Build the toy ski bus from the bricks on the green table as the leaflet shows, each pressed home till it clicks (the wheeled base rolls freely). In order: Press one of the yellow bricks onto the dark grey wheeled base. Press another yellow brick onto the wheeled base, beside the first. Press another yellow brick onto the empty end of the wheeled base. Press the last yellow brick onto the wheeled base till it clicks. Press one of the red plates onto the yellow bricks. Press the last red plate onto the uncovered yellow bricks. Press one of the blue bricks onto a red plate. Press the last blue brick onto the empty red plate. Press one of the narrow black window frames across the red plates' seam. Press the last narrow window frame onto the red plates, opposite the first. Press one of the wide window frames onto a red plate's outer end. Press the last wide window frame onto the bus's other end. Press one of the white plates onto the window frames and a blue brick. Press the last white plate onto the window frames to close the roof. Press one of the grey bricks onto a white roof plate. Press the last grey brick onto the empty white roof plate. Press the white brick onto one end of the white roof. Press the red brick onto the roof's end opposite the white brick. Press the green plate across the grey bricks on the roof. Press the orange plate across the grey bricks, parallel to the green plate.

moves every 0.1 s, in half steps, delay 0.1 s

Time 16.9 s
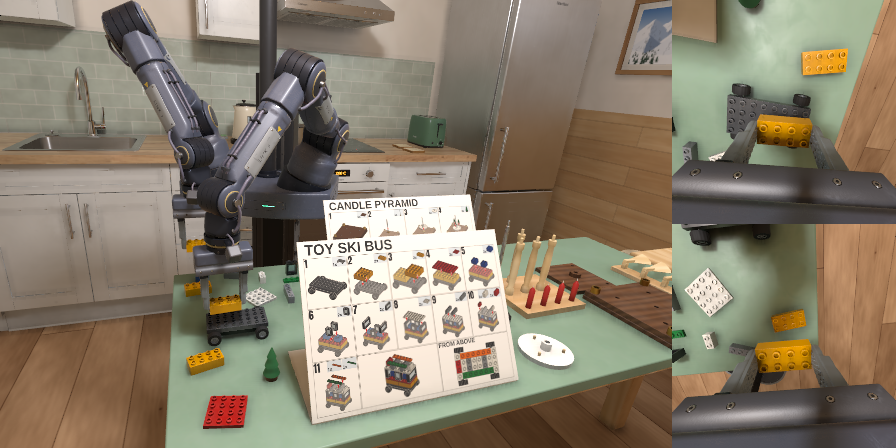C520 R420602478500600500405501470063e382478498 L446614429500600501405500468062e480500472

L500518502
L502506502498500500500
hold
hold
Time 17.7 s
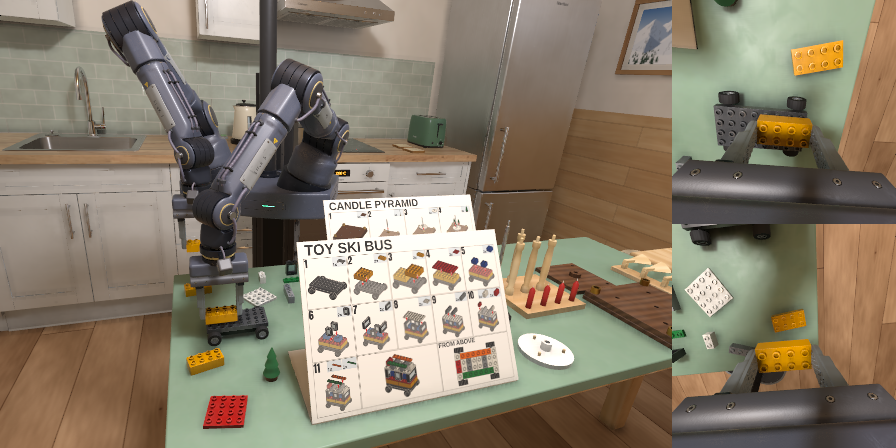C520 R421602478500600500405500470063e382478498 L446619429500600501405501470062e479503471

L500506502
L500506504
hold
hold
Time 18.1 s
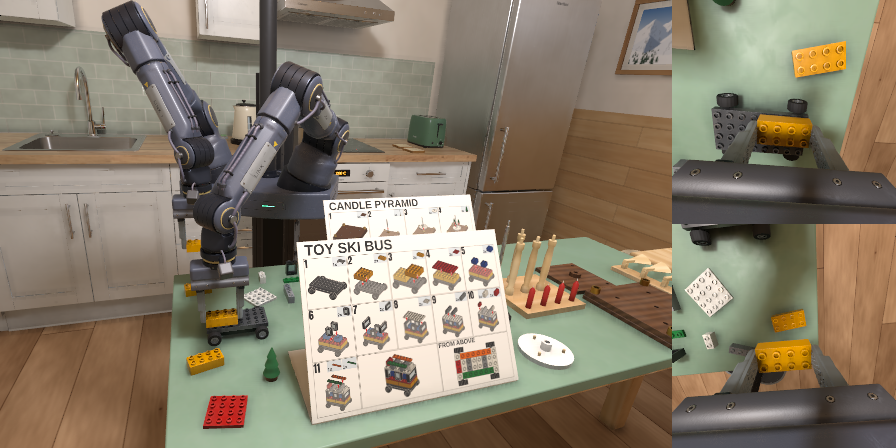C520 R421602478500600500405500470063e382478498 L446620429500600501405501470062e479504471

hold
hold
L500494502
L502492500
hold
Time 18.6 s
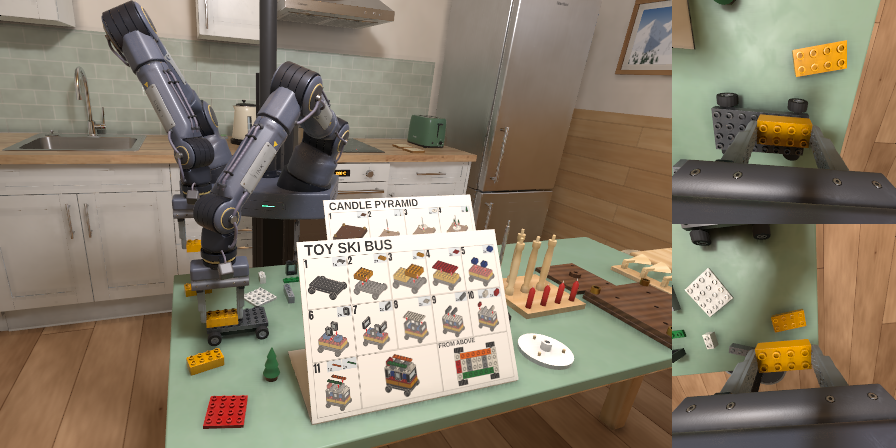C520 R421602478500600500405500470063e382478498 L446620429500600501405501470062e479503471

hold
L500502502
L500506502
L500506502
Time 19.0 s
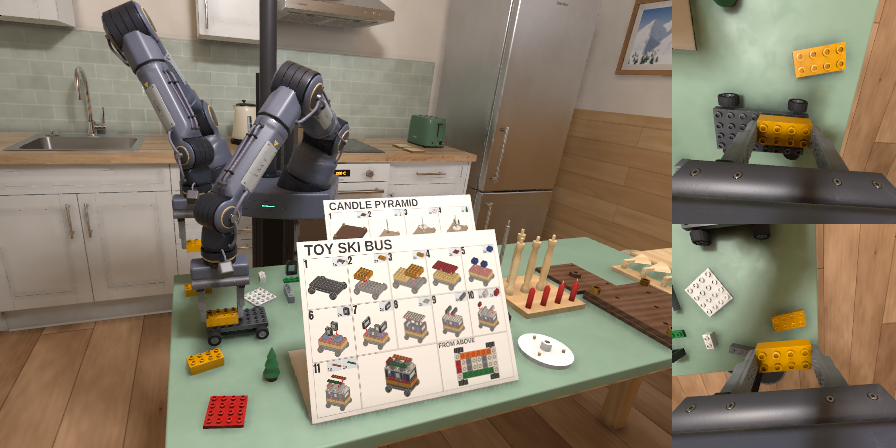C520 R421602478500600500405500470063e382478498 L446620429500600501405501470062e479503471

hold
hold
L500504502
L500510502
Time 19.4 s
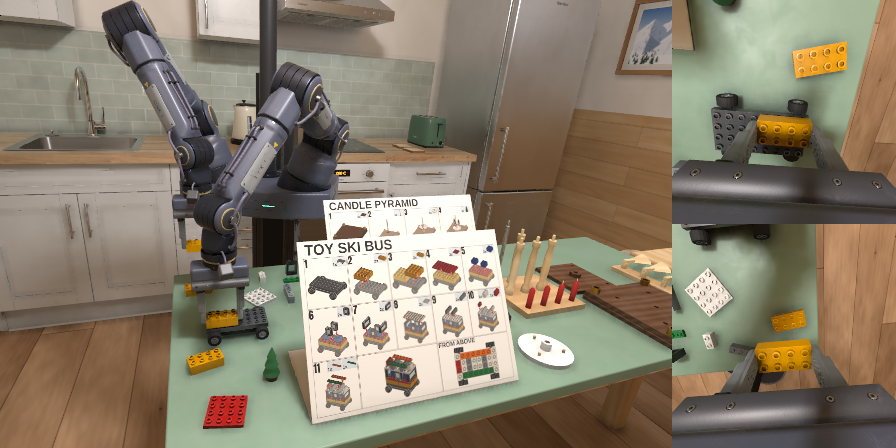C520 R421602478500600500405500470063e382478498 L446620429500600501405500470062e479504471

L502516504
L502522504
L504526504
L504526504
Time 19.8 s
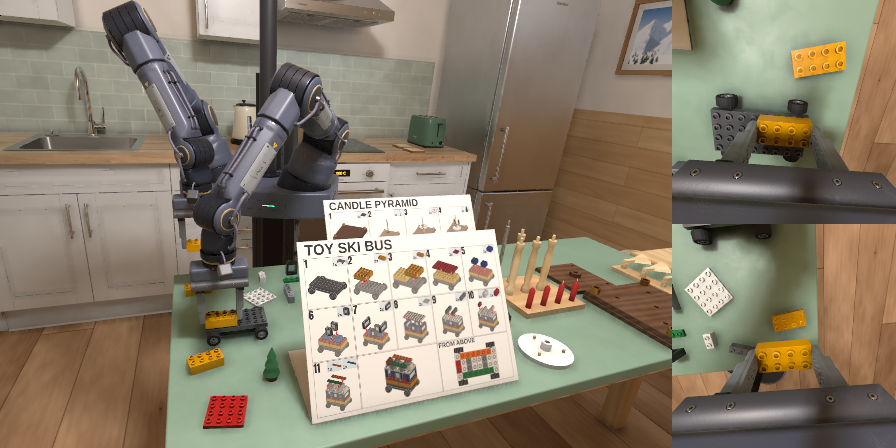C520 R421602478500600500405500470063e382478498 L446621428500600501405500470062e478505470

hold
hold
L506512504
L508502506
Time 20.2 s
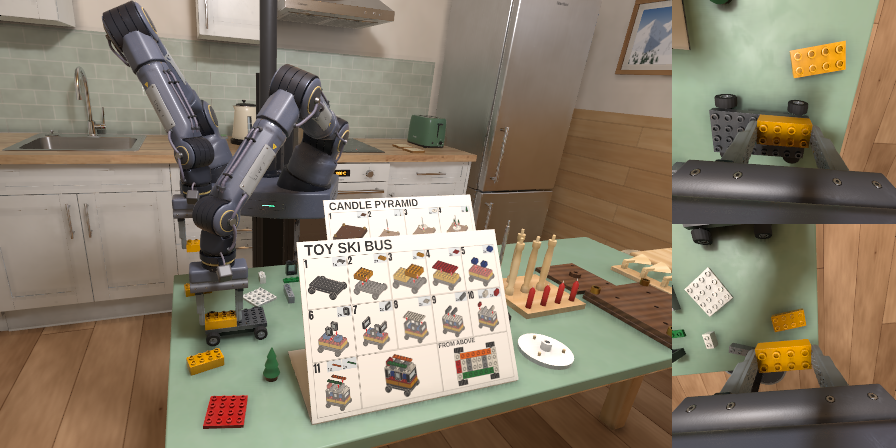C520 R420602478500600500405500470063e382478498 L446621428500600501405500470062e478505470

L506500504
R502496502498500500500
hold
hold
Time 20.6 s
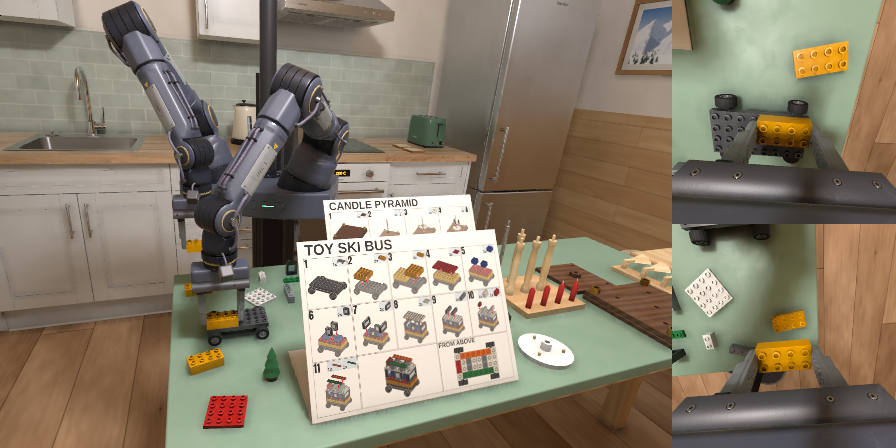C520 R421602478500600500405500470063e382478499 L446621429500600501405500470062e479504470

hold
R500500502 L502498502500500500515
hold
L500498502
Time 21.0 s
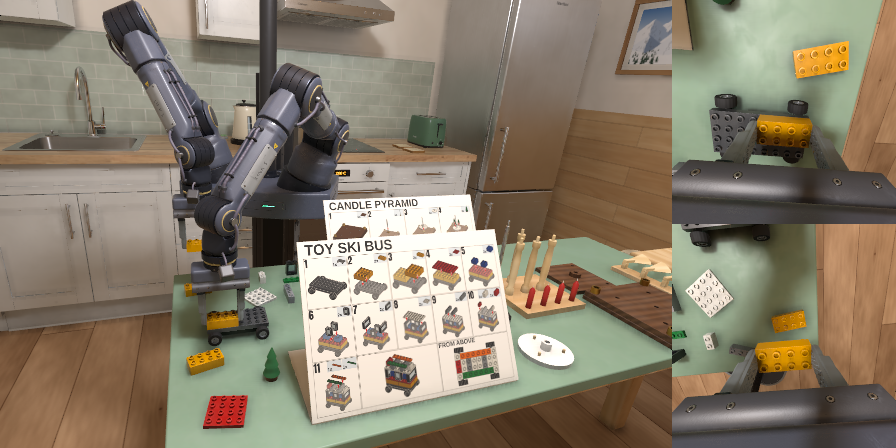C520 R421602478500600500405500470063e382478499 L447621429500600501405500470062e479504470

hold
hold
L500484502
L500460504500502500500
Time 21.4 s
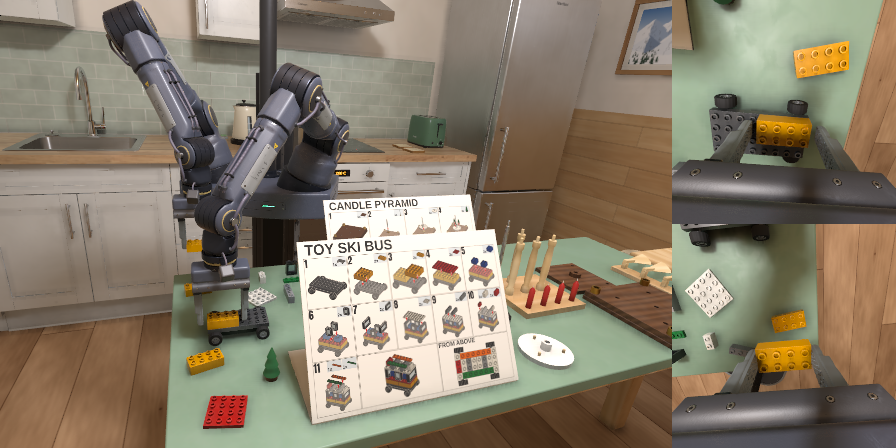C520 R421602478500600500405500470063e382478499 L447621429500600501405500470077e479504471

L500432504500522500500
L506410502500546500500
L518396506500562500500
L532394511500568500500
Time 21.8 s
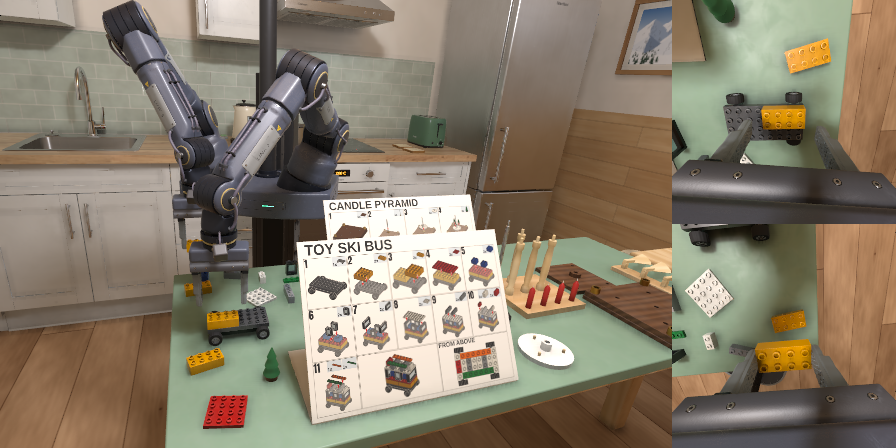C520 R421602478500600500405500470063e382478499 L447605429500600501400500493077e485492475

R508498490 L551402521500570500500
R517498474 L569412524500570500500
R533498449 L585428528500570500500
R546500427 L593448530500570500500e589466540
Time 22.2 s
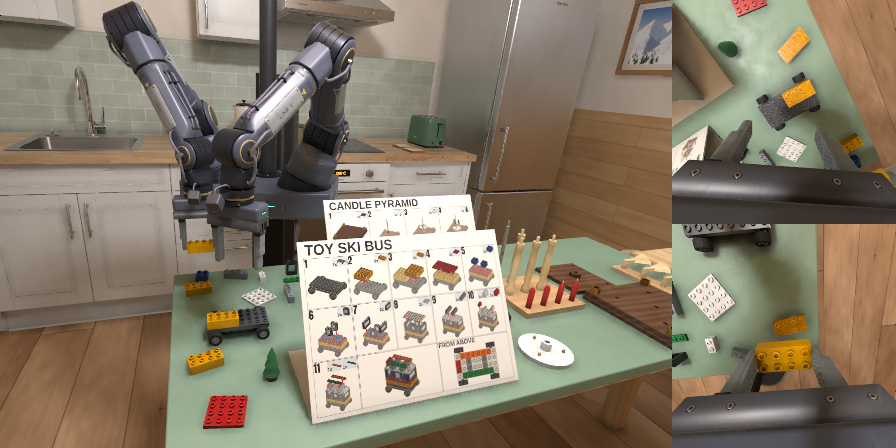C520 R423602474500600500405500470063e383480496 L459585433500600500410500543077e502479484

R552502411 L591468528500564500500e581478536
R554506403500500500500 L585484526500556500500e565486532
R556510403 L565492522500544498500e547492525
R558516412 L538496517500530498500
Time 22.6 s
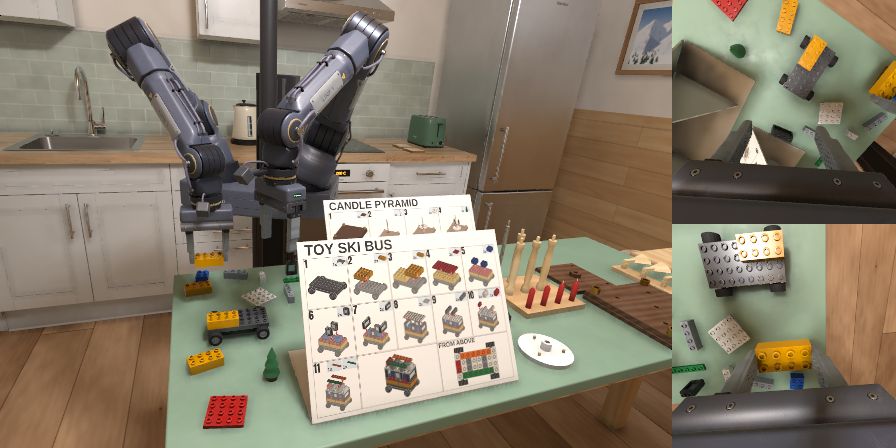C520 R435603454500600501405500470063e390492487 L479579439500600499438500578077e517475492

R550528425 L518498510500516500500
R537540443 L506500506
R519544466
R506538488 L498498502
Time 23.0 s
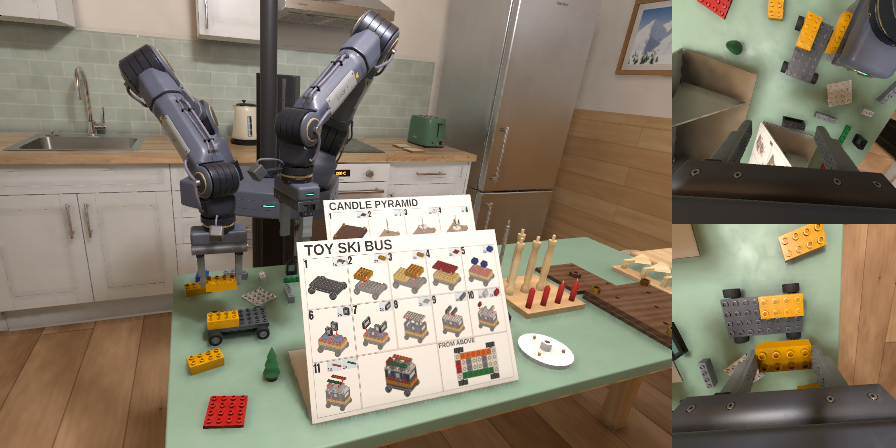C520 R444608440500600501405500470063e397502482 L482579440500600499447500585077e519475493

R498524500500500500500
hold
R498502502
hold
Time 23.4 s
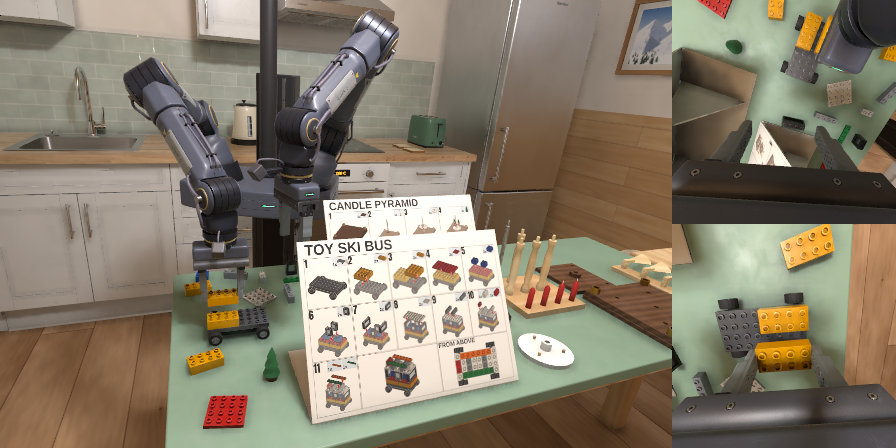C520 R445614438500600501405500470063e399507480 L482579440500600499446500584077e519475493

hold
hold
R498502496500502500500
R496506490
R496514494
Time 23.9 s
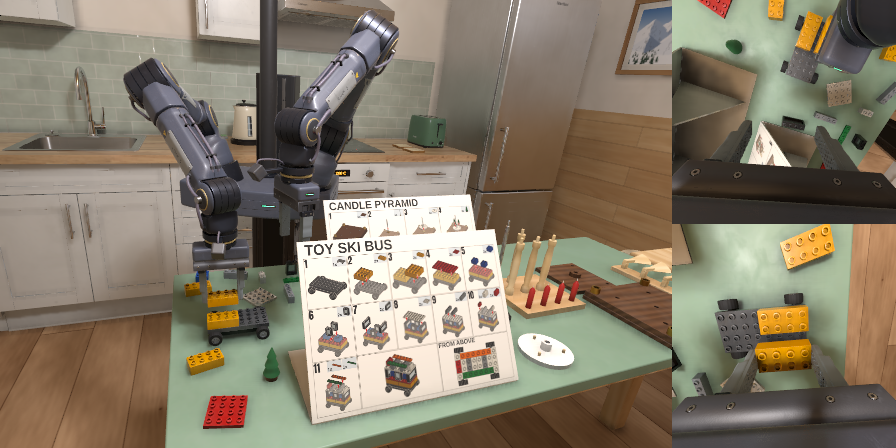C520 R444615437500600501404500470063e399508479 L482579440500600499446500584077e519475493

R498518498498500500500
R500518500
R500512500
R500510500
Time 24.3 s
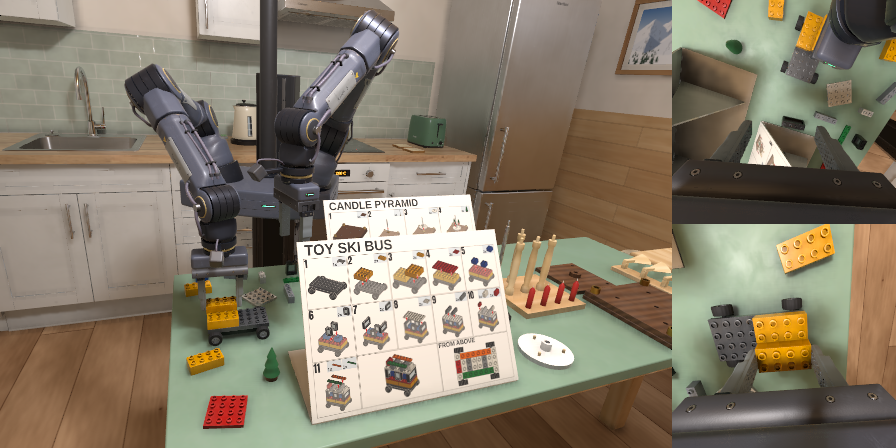C520 R444619436500600501404500470063e400511479 L482579440500600499446500584077e519475493

R500508500
R500506500
R500504500
R498502502
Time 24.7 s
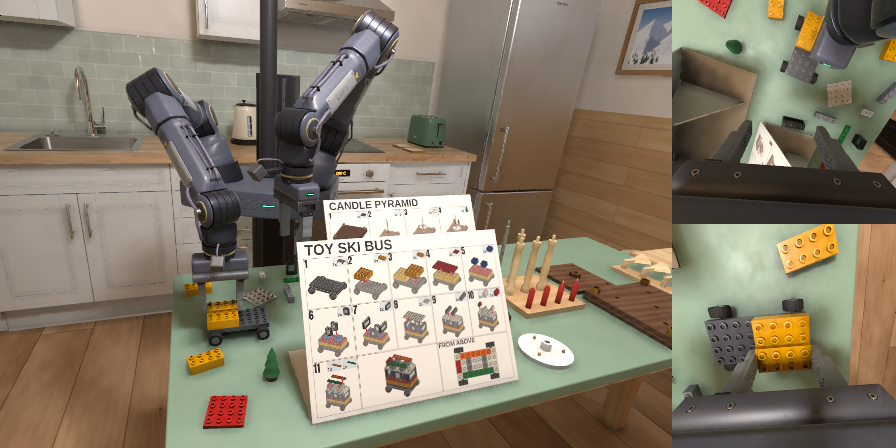C520 R445620436500600501404500470063e401512478 L482579440500600499446500584077e519475493

R498500502
hold
hold
hold
R500498504502500500500
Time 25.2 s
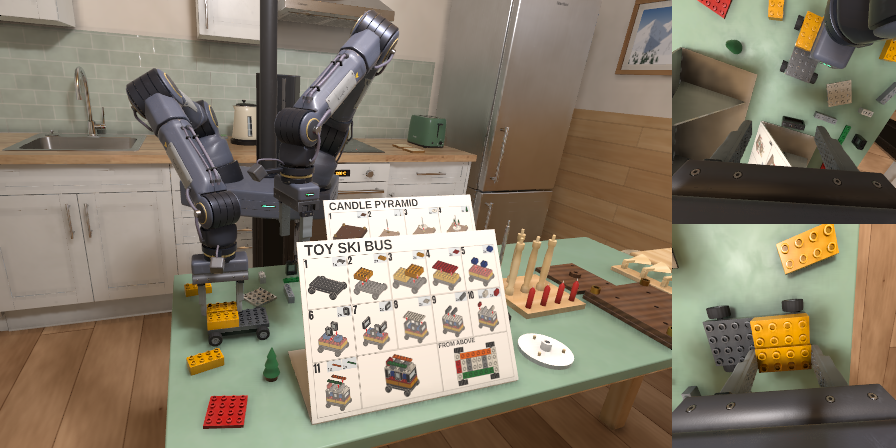C520 R444621436500600500404500471063e401512478 L482579440500600499446500584077e519475493

R500500504
R500502504
hold
hold
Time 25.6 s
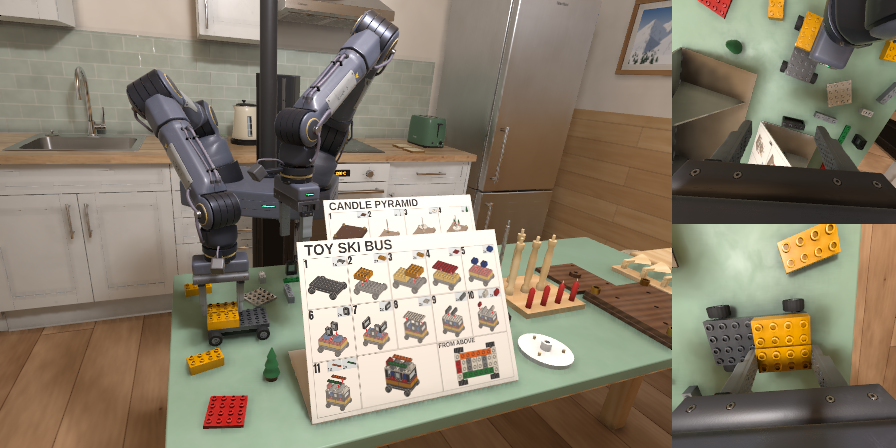C520 R445621436500600501404500471063e401513478 L482579440500600499446500584077e519475493

hold
R498502502
R498506502
R498510502
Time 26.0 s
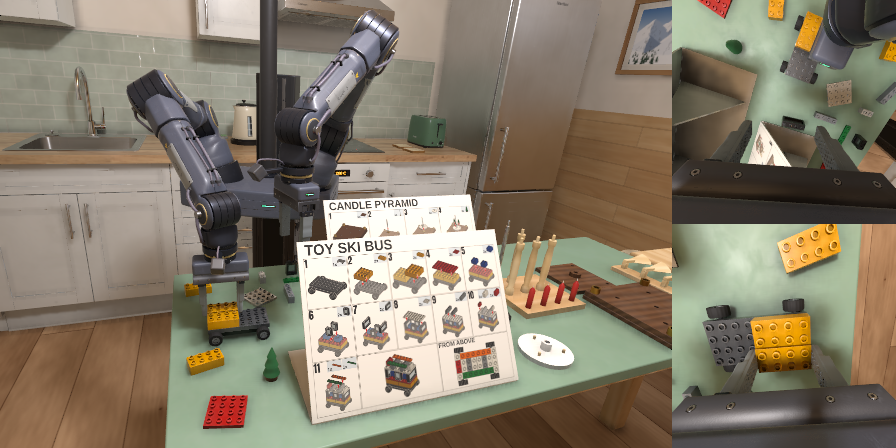C520 R445621436500600501404500471063e401513478 L482579440500600499446500584077e519475493

R498516502
R498522502
R498526502
R496528502
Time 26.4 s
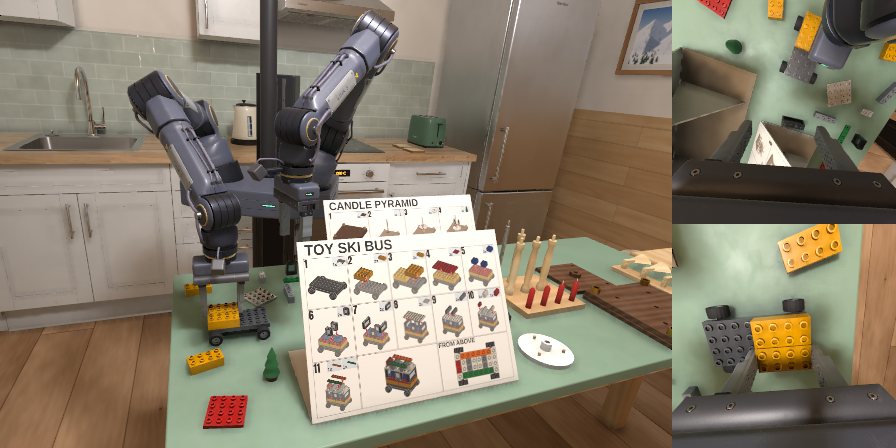C520 R445622436500600501404500471063e401514478 L482579440500600499446500584077e519475493

hold
R496522502
R498514502
R498504502
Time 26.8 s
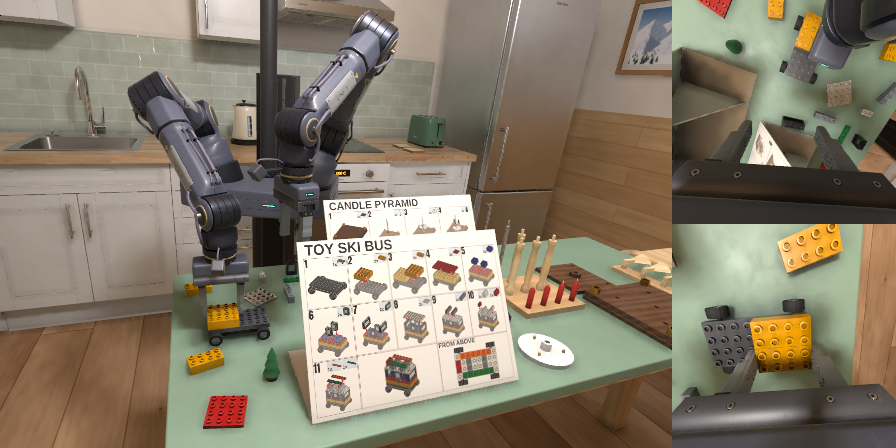C520 R445622436500600501404500471063e401514478 L482579440500600499446500584077e519475493

R498502504e492506498
Re494506498
hold
hold
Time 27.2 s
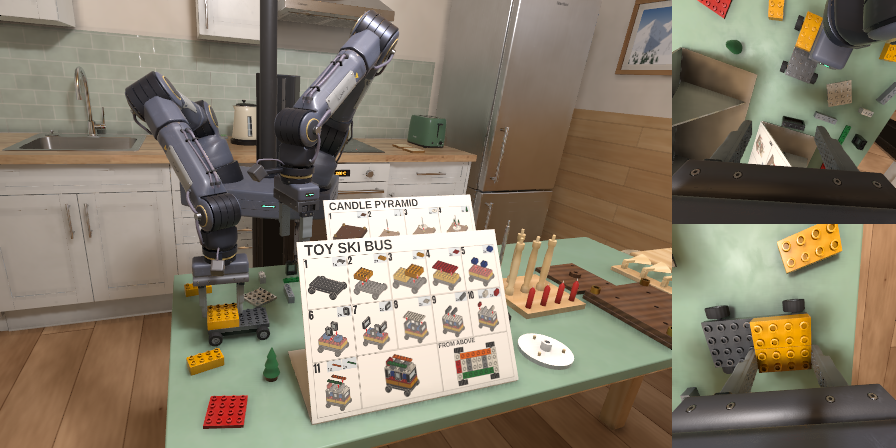C520 R445622436500600501404500471063e400514478 L482579440500600499446500584077e519475493

hold
hold
R498502502500500500515
hold
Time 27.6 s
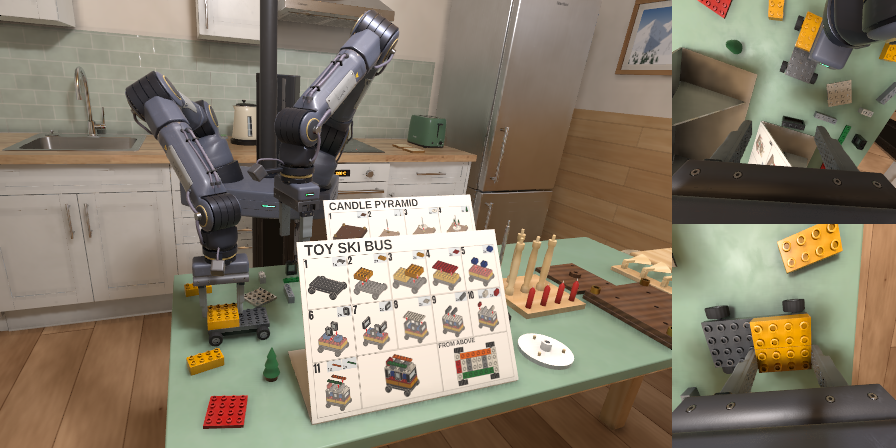C520 R445622436500600501404500471063e400514478 L482579440500600499446500584077e519475493

hold
hold
hold
hold
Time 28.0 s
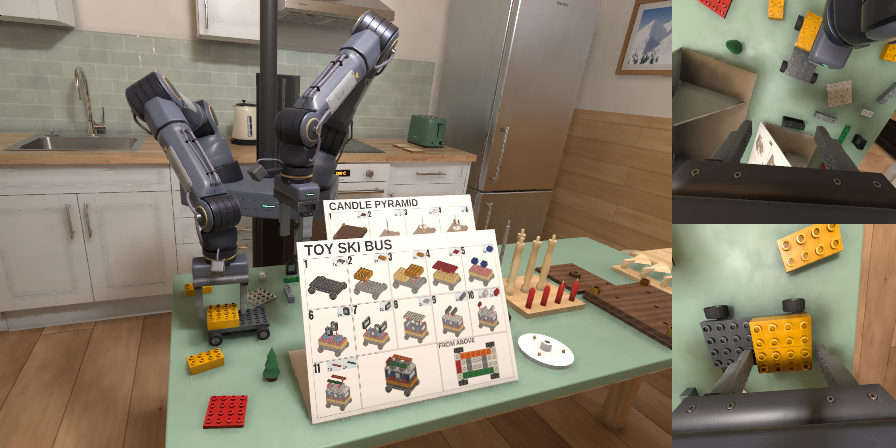C520 R445622436500600501404500471078e400514478 L482579440500600499446500584077e519475493

hold
R500484502
R500464502
R492452514500516500500
R477456533500538500500 L500498502500502500472
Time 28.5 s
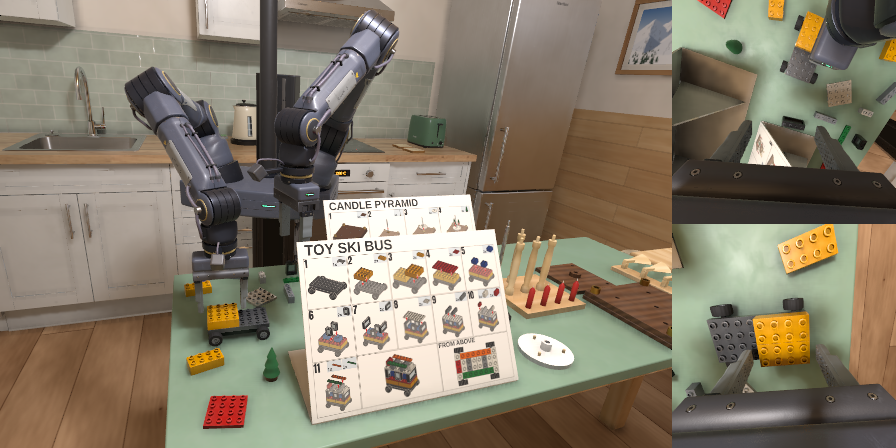C520 R444616437500600501403500475078e399509479 L482579440500600499446500584077e519475493

R465470549500556500500 L488500492
R457486559500564500466 L467502477
R454496565498566500500 L441506455
R456500569500568500500 L420510434
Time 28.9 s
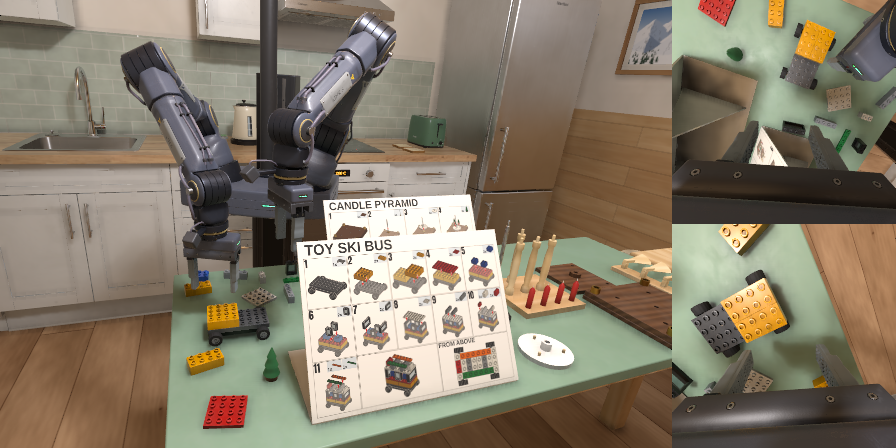C520 R436613449500600500402500520069e396496485 L476580435500600500447500585049e515478488

R456502571500568500500e499458524 L408520424
R456504571500568500500 L406534424
R456504569500566500500 L412552428
R456506569500566502500 L418570432
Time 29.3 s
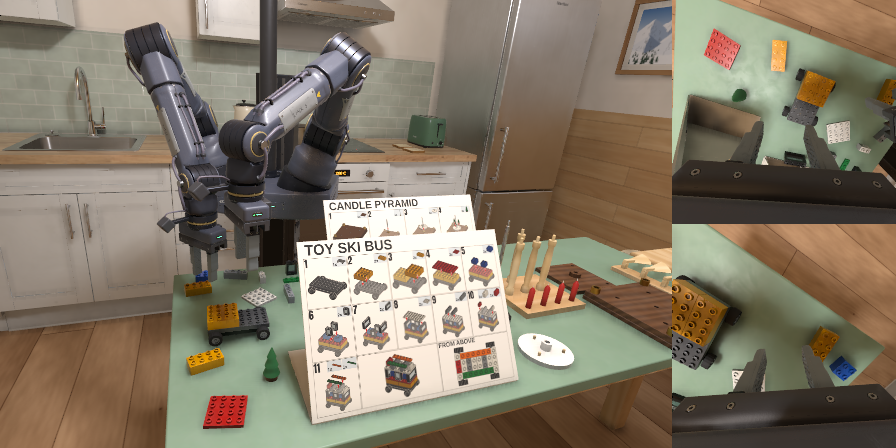C520 R426613464501600500424501565044e398486490 L457587418500600500447500585049e499493474

R460516563500562502500 L430588442
R469526549500554500500 L447604457
R481532529500538500500 L469606473498500500500
R492532514500518502500 L486602484
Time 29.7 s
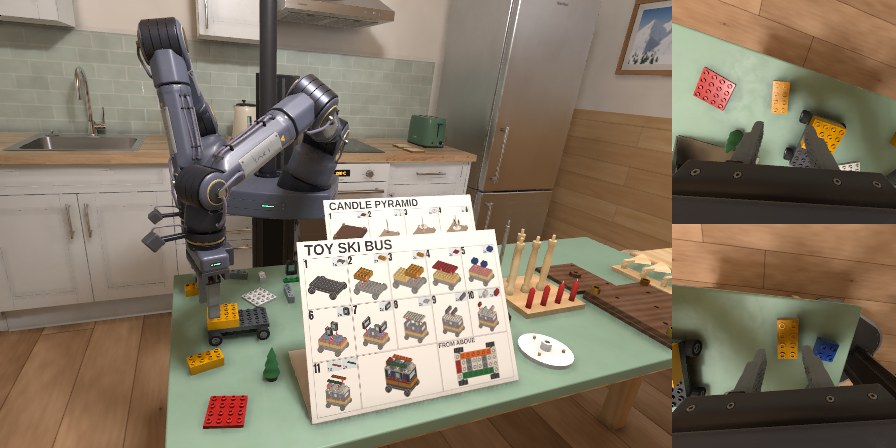C520 R419619474500600499455501589044e404485492 L445608408500600501447500585049e485515466

R498524506502506500500 L496582492
L502558500
R500500500500500500500 L502534502
L502512502500500500500
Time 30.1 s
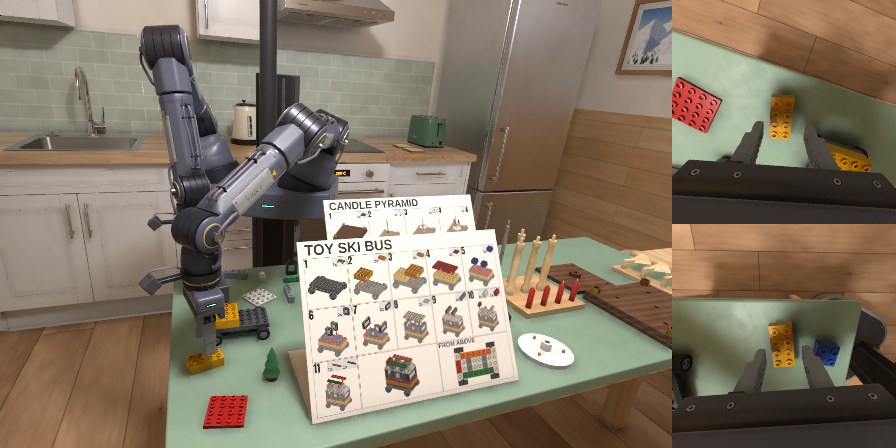C520 R419622474500600500458500591044e405487490 L444622407500600500447500585049e482525465

hold
hold
R500500502 L500500502
R500508500 L498508496
R500514498 L496520492498500500500
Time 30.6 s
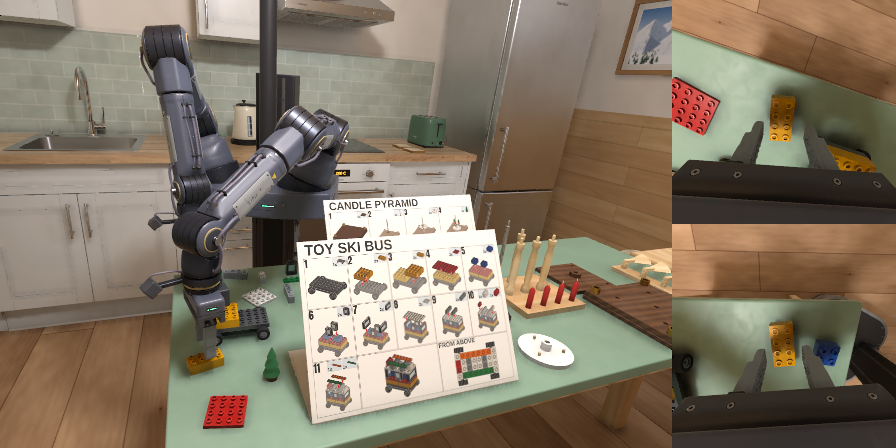C520 R419622474500600500457500590044e405488490 L444623407500600500447500585049e481527465

R498518498 L494526496
R498518500498498500500 L498524500
R500514500 L498520502
R502508500 L500514502
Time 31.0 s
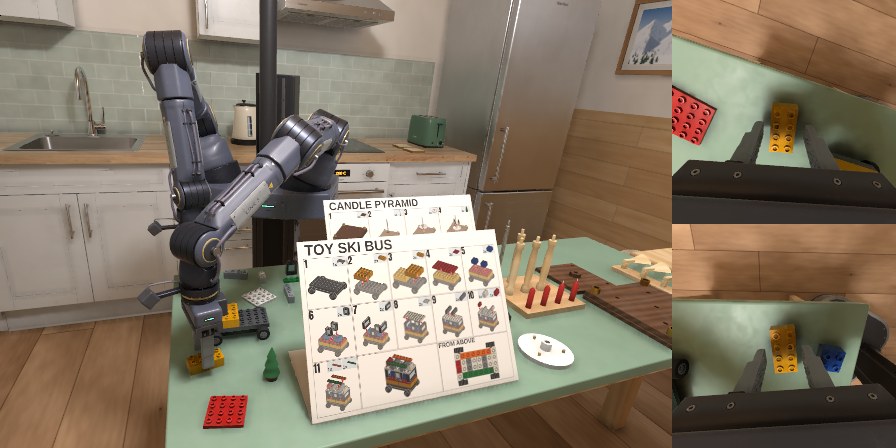C520 R419626473500600499457500590044e407491488 L443628406500600500447500585049e480532465

R502504500
hold
hold
R500498502500500500460 L500498502500500500460
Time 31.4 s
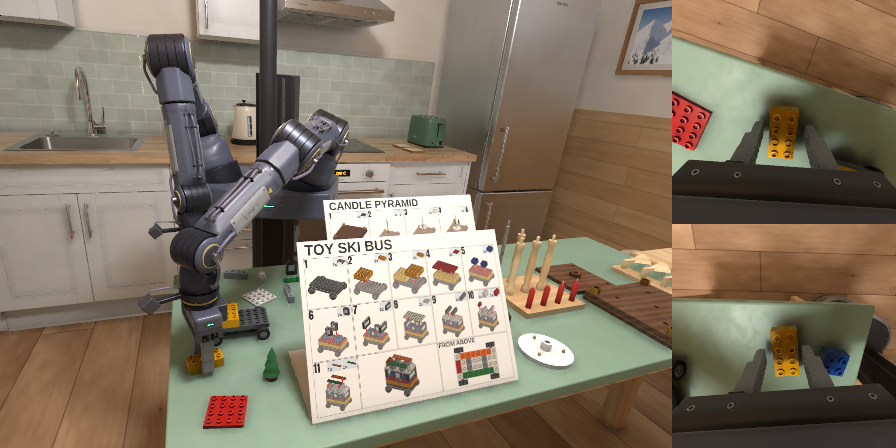C520 R419627473500600499457501590044e407492488 L443629406500600500447500585049e479533465

R500498502500500500460 L500498502500500500460
R500498502500502500460 L500498502500500500460
hold
R500500502500500500463 L500498502500500500460
L500498502500500500468
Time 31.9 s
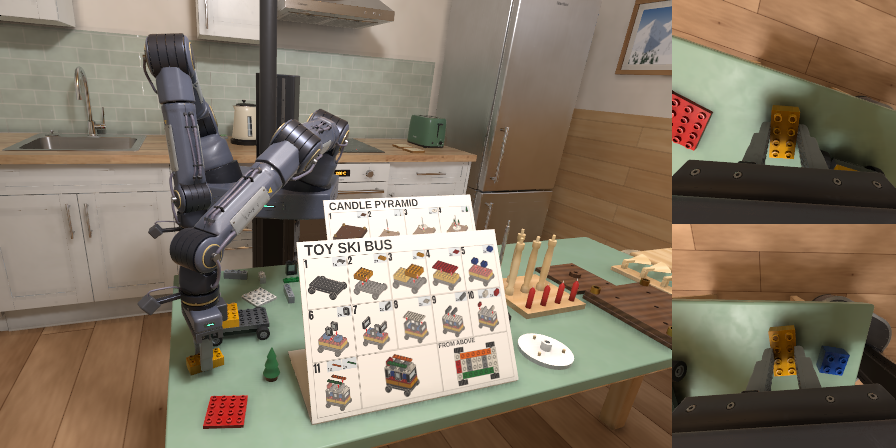C520 R419627473500600500457500590025e407492488 L443629406500600500447500585031e479533465

R500498502
R500490502 L500490502
R500480502 L500480502
R500468504 L500468502
